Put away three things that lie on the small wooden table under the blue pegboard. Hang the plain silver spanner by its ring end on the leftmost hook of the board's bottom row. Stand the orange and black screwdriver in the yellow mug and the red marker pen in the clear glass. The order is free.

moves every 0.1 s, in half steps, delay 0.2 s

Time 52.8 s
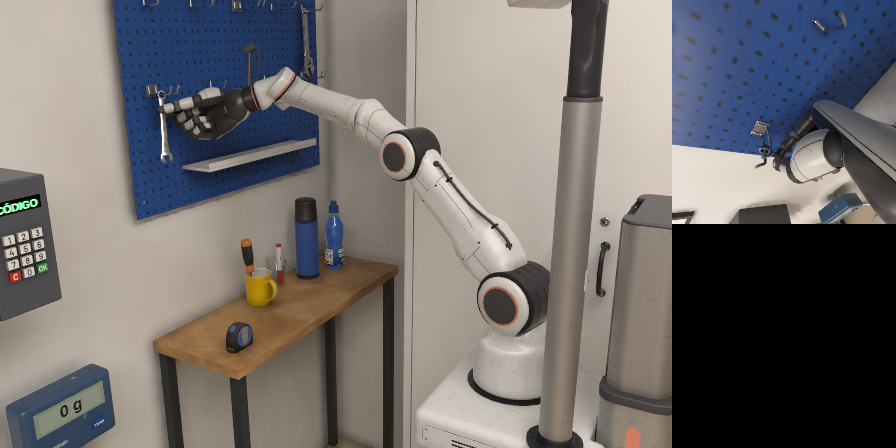C516 R396540638418504443449541576000t522555676i524574678m509564590r485561579l469559572e535558575

Rt500499500i500501500l500500501
Rt500499500i500501500l500500501
Rt501499500i500501500l501500500
Rt501498500i500502500l501500500
Rt501494500i499509500m500500503r500499502l500499502
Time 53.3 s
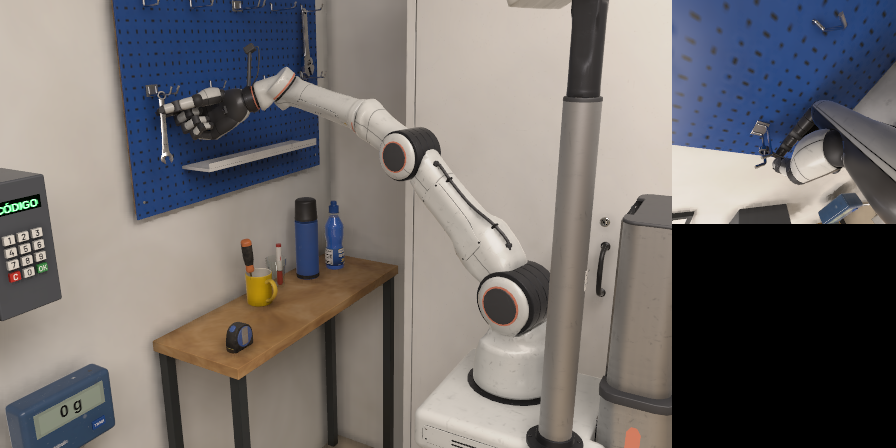C516 R396540638418504443449541576000t521552677i523576678m509564590r485561579l468559573e535558575

Rt500488500i498517499m500499507r501495505l501496504
Ri498514500m500499505r501498508l502496505
Rt500495500i499507500m500497507r500499505l502497505
Rt500499500m500498506r500500503l500501506
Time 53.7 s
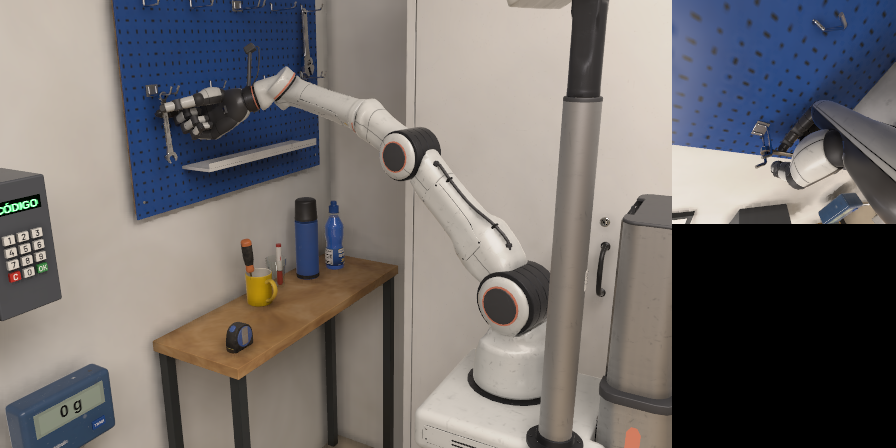C516 R396540638418504443449541576011t522543677i522589678m509563595r486557583l469556576e535558575

Rm500499505r500500503l500501505
R509500502t500497500i500503500m500500503r500500503l500501504
R524506512t500494500i500506500m499500503r500500503l501500502
R542510525m499501503r500500503
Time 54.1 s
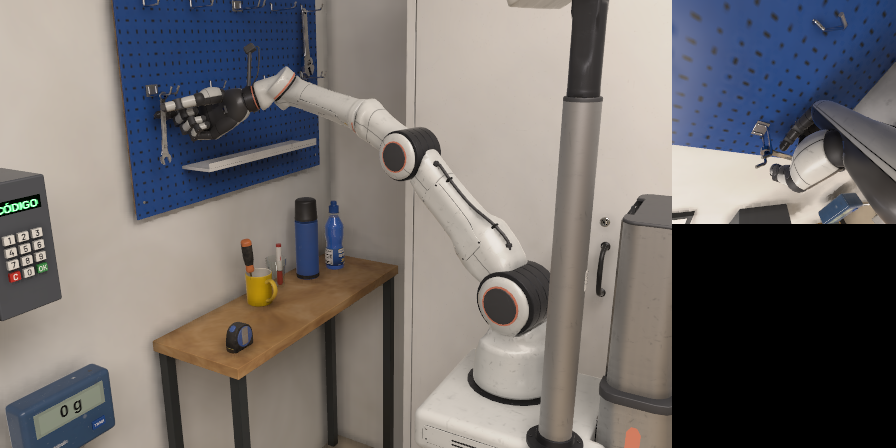C516 R396540638418504443449541576015t522540677i522593678m509560601r486557589l469556583e535558575

R563514540r500500503
R574516546500500500500
R570516540m500501501
R557512532
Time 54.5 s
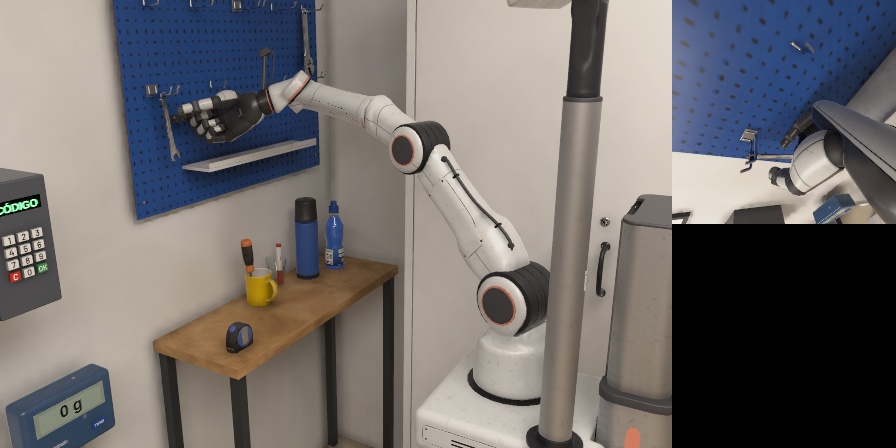C516 R406543645418504443450541576024t522535677i522598678m509561605r486557593l470556584e540554576

R537508521
R519506511
R509502502
hold
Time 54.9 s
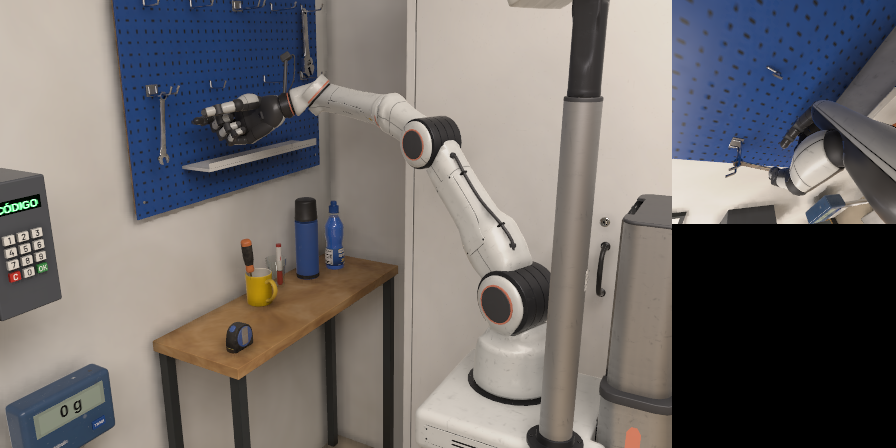C516 R416545652418504443450541576025t522534677i522599678m509562605r486557593l470556584e546552577

hold
hold
hold
hold
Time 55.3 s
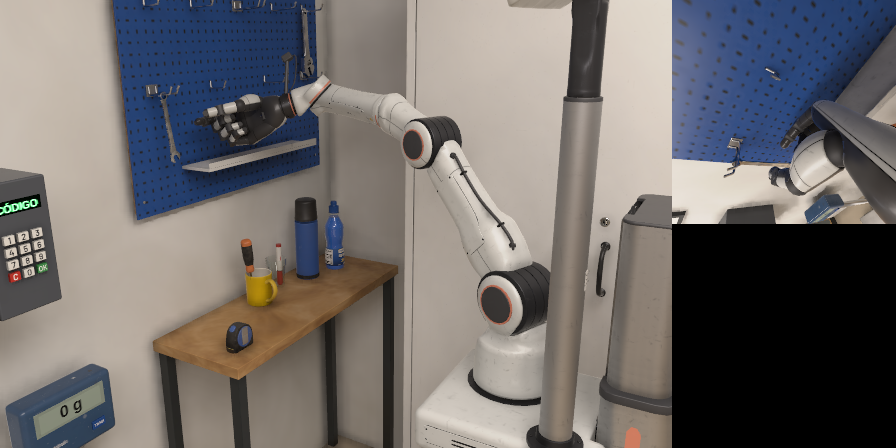C516 R417546652418504443449541576025t522534677i522599678m509562605r486557593l470556584e546552577

hold
hold
R501498498
hold
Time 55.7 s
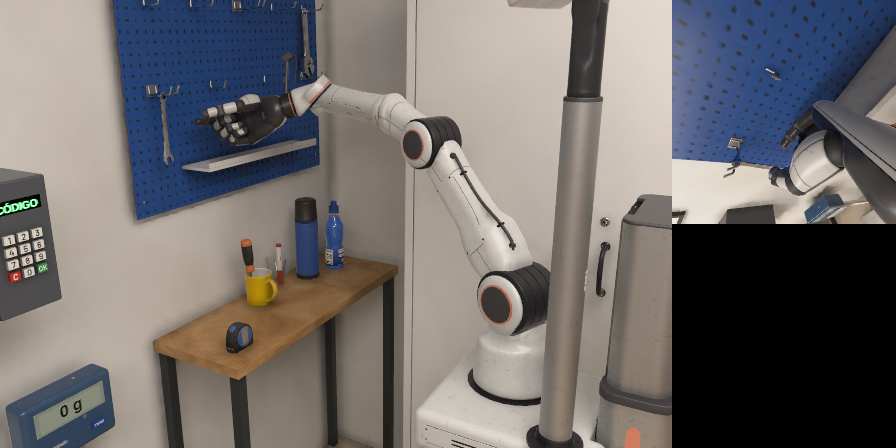C516 R417546652418504443449541576025t522534677i522599678m509562605r486557593l470556584e546552577

hold
hold
hold
hold
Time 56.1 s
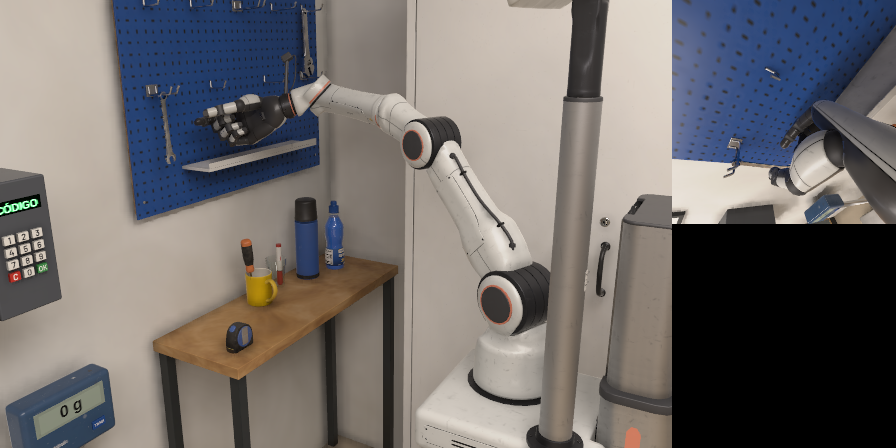C516 R417546652418504443449541576025t522534677i522599678m509562605r486557593l470556584e546552578

hold
hold
hold
hold
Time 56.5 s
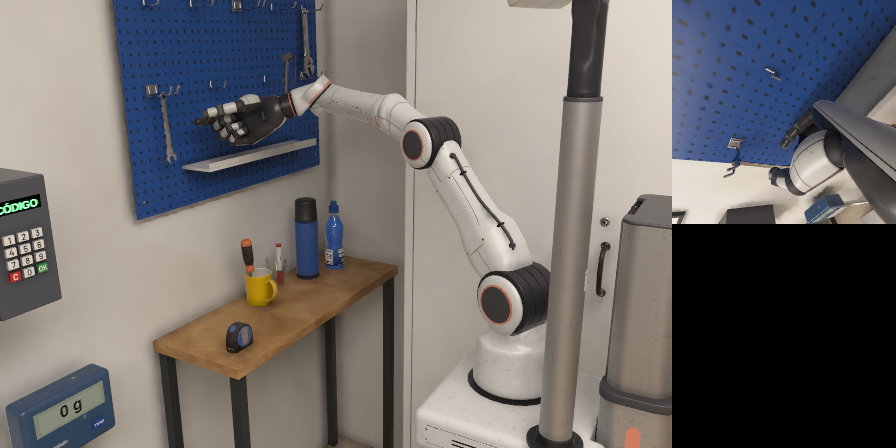C516 R417546652418504443449541576025t522534677i522599678m509562605r486557593l470556584e546552578

hold
hold
hold
hold
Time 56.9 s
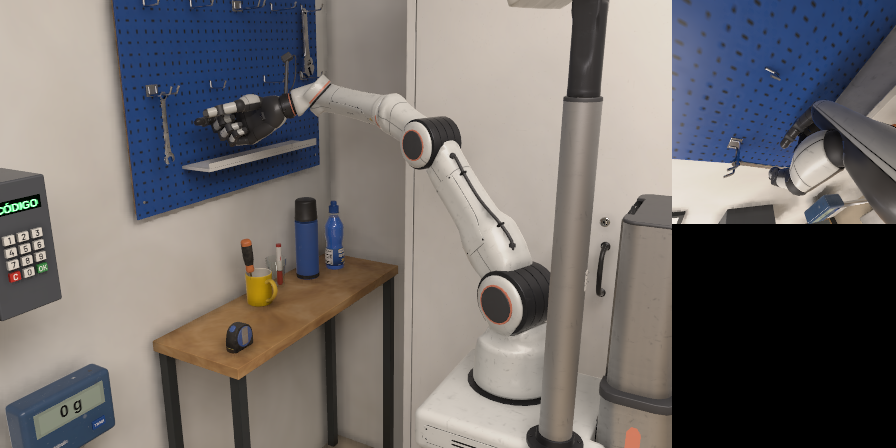C516 R417546652418504443449541576025t522534677i522599678m509562605r486557593l470556584e546552578

hold
hold
hold
hold
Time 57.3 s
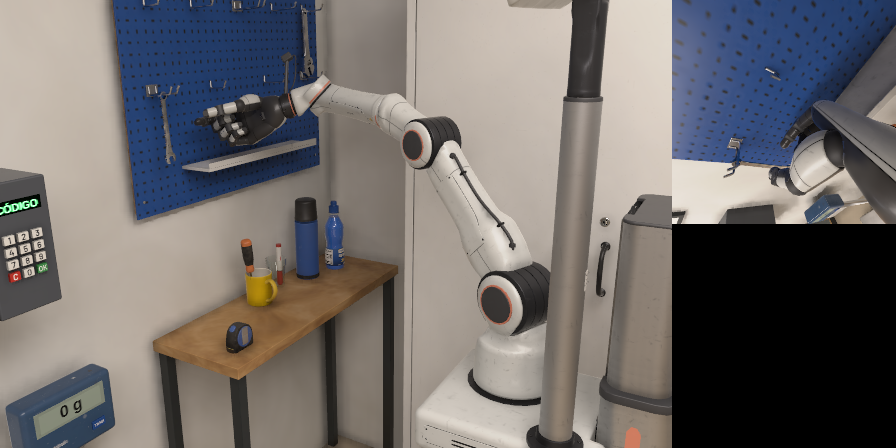C516 R417546652418504443449541576025t522534677i522599678m509562605r486557593l470556584e546552578

hold
hold
hold
hold
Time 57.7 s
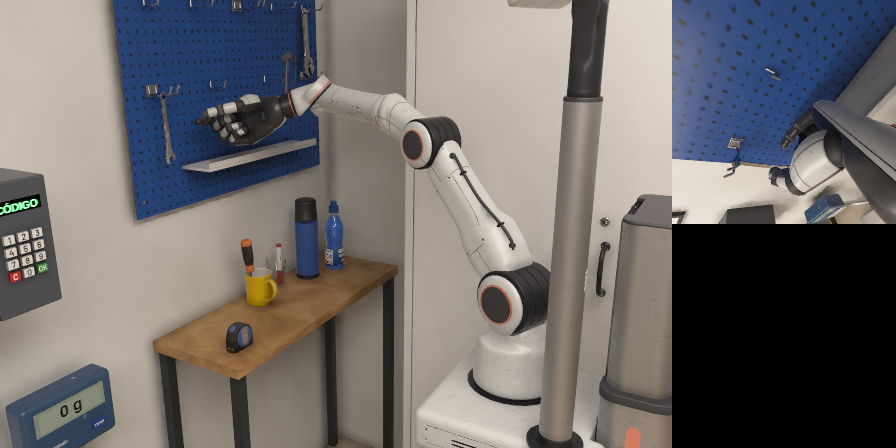C516 R417546652418504443449541576025t522534677i522599678m509562605r486557593l470556584e546552578

hold
hold
hold
hold
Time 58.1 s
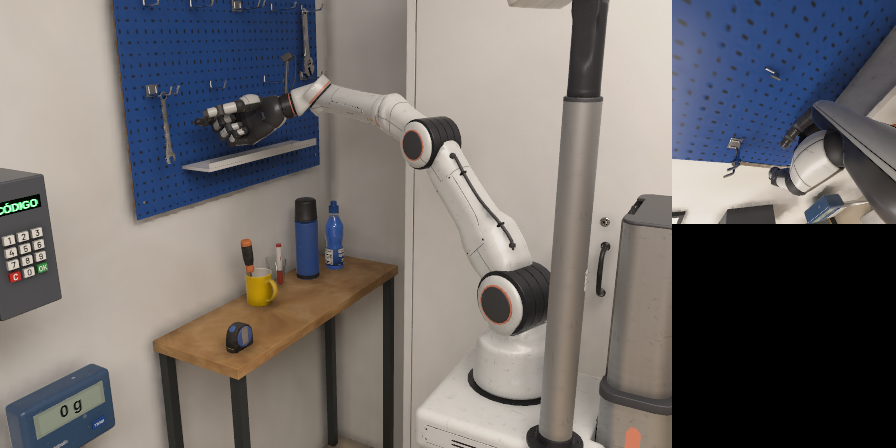C516 R417546652418504443449541576025t522534677i522599678m509562605r486557593l470556584e546552578

done
